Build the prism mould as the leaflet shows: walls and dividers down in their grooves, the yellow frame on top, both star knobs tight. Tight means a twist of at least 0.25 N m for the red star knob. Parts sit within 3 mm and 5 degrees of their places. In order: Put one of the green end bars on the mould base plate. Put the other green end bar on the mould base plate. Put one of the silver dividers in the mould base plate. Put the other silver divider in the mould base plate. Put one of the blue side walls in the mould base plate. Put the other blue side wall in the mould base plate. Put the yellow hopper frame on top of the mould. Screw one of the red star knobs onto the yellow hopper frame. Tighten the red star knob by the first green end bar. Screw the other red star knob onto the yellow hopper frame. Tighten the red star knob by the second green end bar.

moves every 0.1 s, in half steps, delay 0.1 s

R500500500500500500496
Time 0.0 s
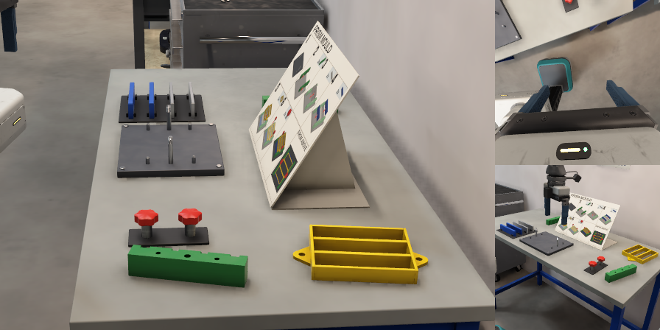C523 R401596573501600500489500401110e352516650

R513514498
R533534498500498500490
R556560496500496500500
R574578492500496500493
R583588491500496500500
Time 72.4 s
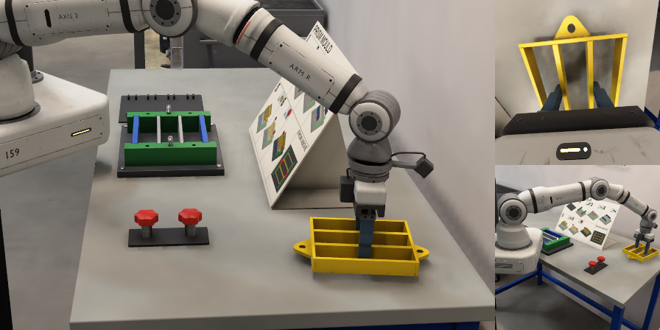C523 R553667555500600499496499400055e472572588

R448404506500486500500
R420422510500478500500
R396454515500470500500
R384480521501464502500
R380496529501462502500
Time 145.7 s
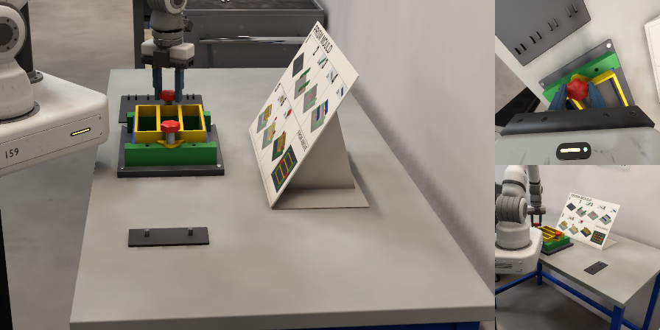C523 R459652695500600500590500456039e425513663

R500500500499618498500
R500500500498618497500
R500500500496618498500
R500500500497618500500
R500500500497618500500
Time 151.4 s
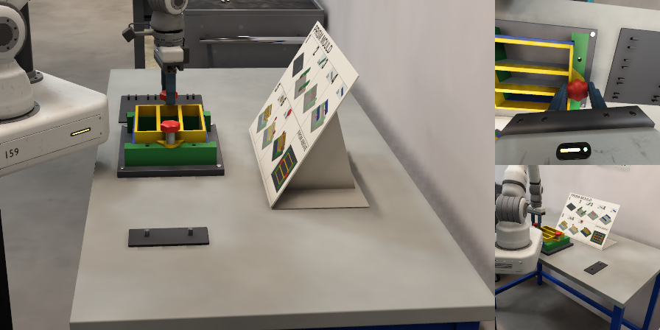C523 R459653695499600501474499597039e425513663

R500500500499612498500
R500500500499616498500
R500500500499616498500
R500500500499616498500
R500500500499616498500
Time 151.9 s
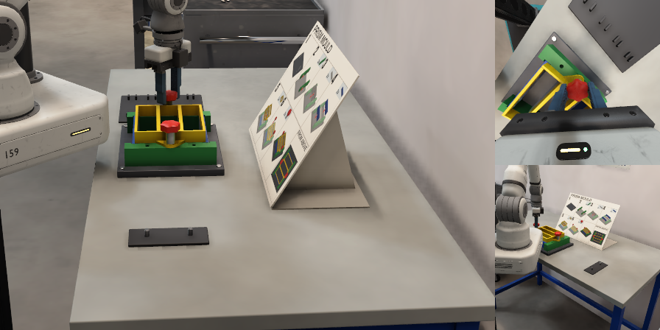C523 R459653695500600501565499576039e425513663

R500500500497618500500
R500500500497618500500
R500500500497616500500
R500500500497616500500
R500500500497618500500
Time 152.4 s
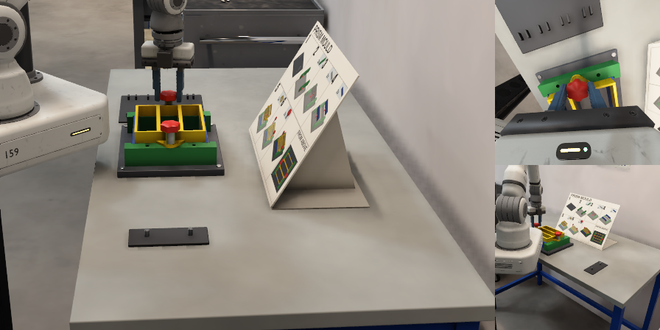C523 R459653695501600501598500479039e425513663

R500500500499618498500
R500500500499616498500
R500500500497616500500
R500500500497616500500
R500500500497618500500
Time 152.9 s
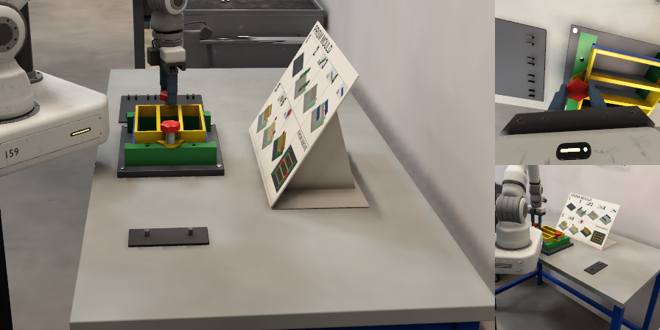C523 R459653695500600500528500404039e425513664

R500500500497618500500
R500500500497616500500
R500500500496614501500
R500500500496606501500
R500500500496594501500
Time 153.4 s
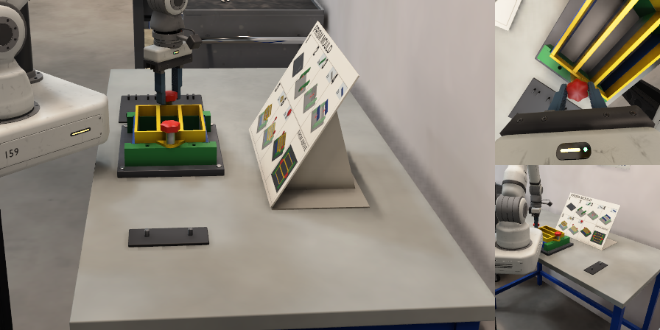C523 R459653695500600501429500430039e425513664

R500500500498582501500
R500500500498574501500
R500500500498564501500
R500500500500550500500
R500500500498530501500
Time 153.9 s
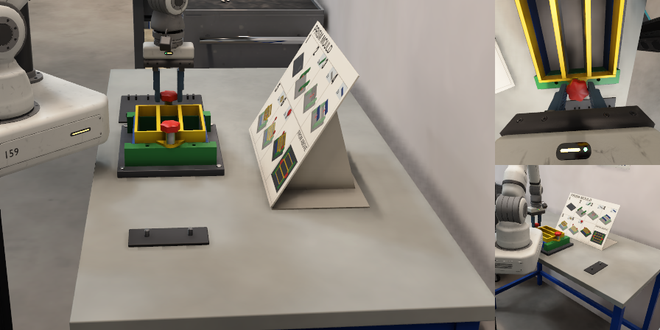C523 R459653695500600500400500494039e425513664

hold
hold
R500500500500506500500
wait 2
R500500500500504500514
hold
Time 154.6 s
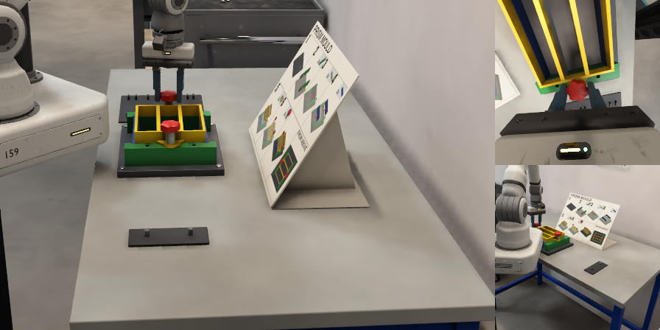C523 R459653695499600500400499505038e425513664

hold
hold
hold
hold
hold
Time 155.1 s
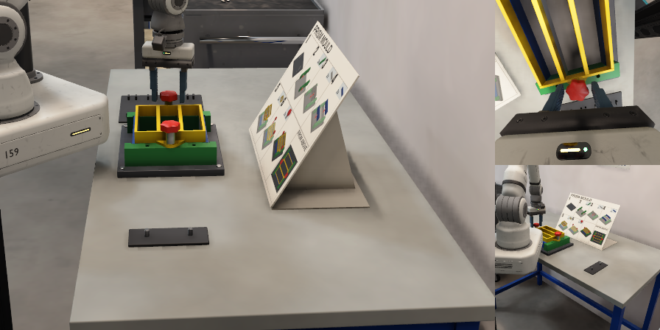C523 R459653695499600500400499507052e425513664

hold
R500466500500500500505
R500432500500500500513
R499406498
R499402498500500500517
R500410500
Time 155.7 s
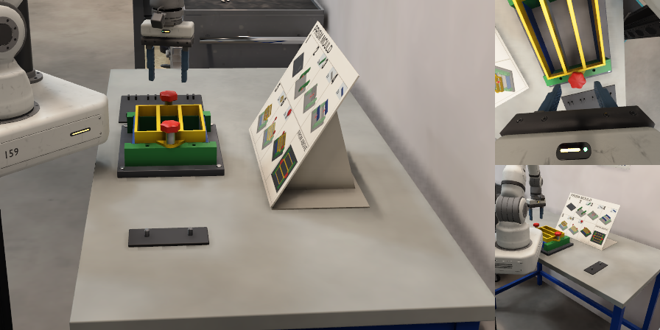C523 R459638695500600500400500507067e418507657

R500426500
R500458500
R500486500
hold
hold
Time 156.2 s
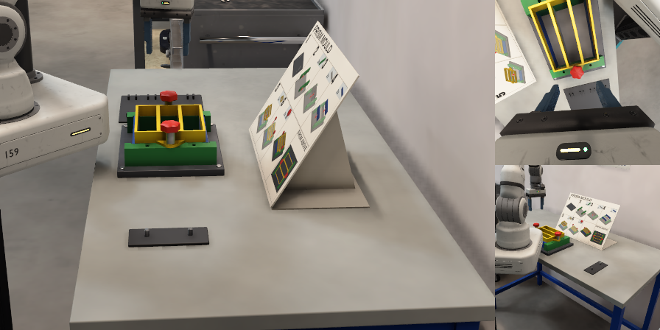C523 R459625695499600500400499507070e410502650

hold
hold
hold
hold
hold
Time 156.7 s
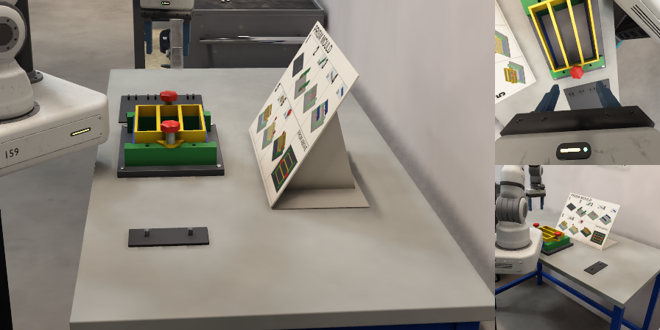C523 R459625695499600500400499507070e410502650

hold
hold
hold
hold
hold
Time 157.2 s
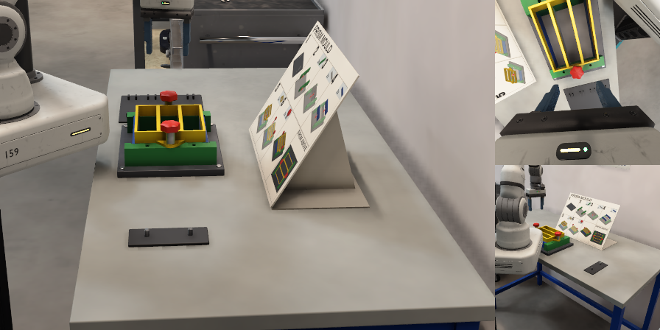C523 R459625695499600500400499507070e410502650

done
